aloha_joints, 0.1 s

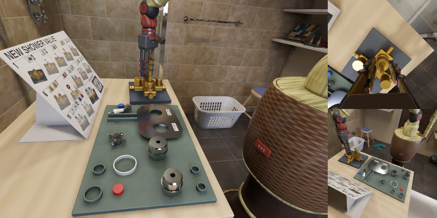R joints 47 38 27 67 0 48 3, 511 -504 97, 0 1 -100, -77 -64 0, 36. Torso joints 258. Camera 631 310 372, -23 -83 -51, -97 22 8
[0.812, 0.660, 0.471, 1.172, 0.007, 0.839, 0.056, 0.28, 0.258]

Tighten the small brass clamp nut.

[0.813, 0.659, 0.470, 1.172, 0.009, 0.838, 0.403, 0.00, 0.258]
